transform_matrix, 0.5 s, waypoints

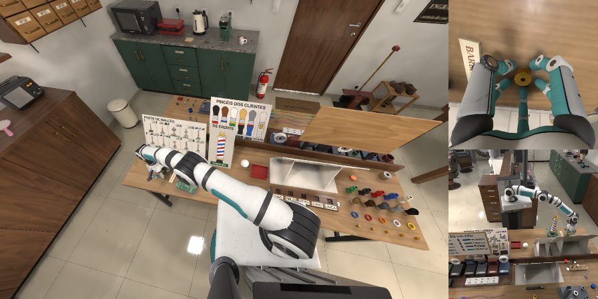R 413 624 15, 0 0 -100, 81 58 0, 48, tips 0 -32 147, 30 -10 146, 19 26 146, -19 26 146, -31 -10 146. Base. Camera 12 194 936, 54 2 -84, 3 -100 0
matrix: -0.585 0.811 -0.003 0.413 0.811 0.585 0.003 0.624 0.004 0.000 -1.000 0.015; gripper: 0.048; thumb: 0.000 -0.032 0.147; index: 0.030 -0.010 0.146; middle: 0.019 0.026 0.146; ring: -0.019 0.026 0.146; little: -0.031 -0.010 0.146
base: 0.000 0.000 0.000

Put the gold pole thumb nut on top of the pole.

matrix: -0.585 0.811 -0.002 0.413 0.811 0.585 0.003 0.624 0.004 0.000 -1.000 0.015; gripper: 0.038; thumb: 0.000 -0.026 0.147; index: 0.025 -0.008 0.147; middle: 0.016 0.021 0.147; ring: -0.016 0.021 0.147; little: -0.026 -0.008 0.147
